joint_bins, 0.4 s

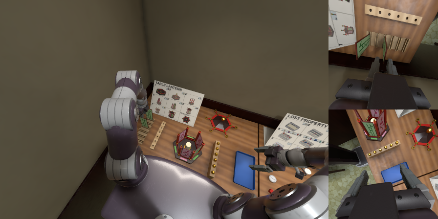R joints 39 9 61 79 30 47 -141, 358 -322 1132, 9 40 -91, 98 -21 0, 92. L joints 25 40 47 67 -11 24 -105, 434 382 1012, 0 9 -100, -100 0 0, 23. Torso joints 947. Base. Camera 9 28 1813, 53 23 -81, 39 -92 0

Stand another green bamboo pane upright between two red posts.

128 128 128 128 128 128 128 250 128 145 129 118 124 120 133 63 128 128 128 128
